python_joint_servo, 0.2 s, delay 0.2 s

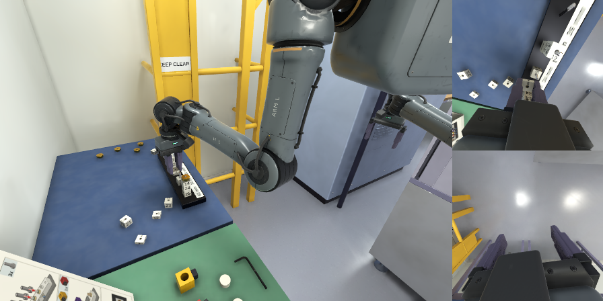R joints -20 8 5 125 32 -108 27, 300 -341 136, 0 0 -100, -87 -50 0, 94. L joints -12 2 36 110 36 -105 -43, 252 509 103, -1 0 -100, 45 -89 0, 23. Torso joints 606. Base. Camera -393 458 538, 85 -17 -50, -18 -98 3
right.servo_j([-0.343, 0.147, 0.089, 2.180, 0.559, -1.892, 0.477])
right.gripper.move(0.094)
left.servo_j([-0.212, 0.043, 0.630, 1.928, 0.628, -1.836, -0.754])
left.gripper.move(0.023)
torso.move(0.606)
base.move(0.000, 0.000, 0.000)

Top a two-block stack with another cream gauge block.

right.servo_j([-0.344, 0.146, 0.090, 2.180, 0.559, -1.892, 0.476])
left.servo_j([-0.191, 0.012, 0.607, 1.911, 0.575, -1.798, -0.845])
left.gripper.move(0.000)
